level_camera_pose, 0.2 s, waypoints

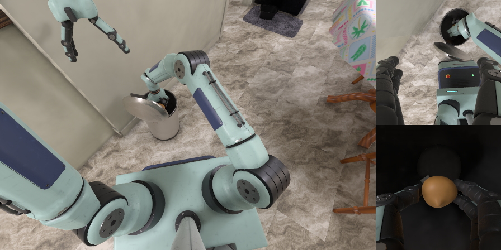R -190 876 584, 0 100 0, -77 0 -64, 52, tips 0 -38 176, 15 37 178, -15 36 178. L -317 365 485, 0 100 0, 98 0 17, 152, tips 0 92 177, 15 -91 178, -15 -91 178. Camera 1166, 0 89 46, 100 0 0
R453719396500600500423500436052t500500500i500500500m500500500 L421591371500600500598500517152t500500500i500500500m500500500

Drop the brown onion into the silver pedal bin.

R453721396500600500423500436037t500520495i500483496m500485497
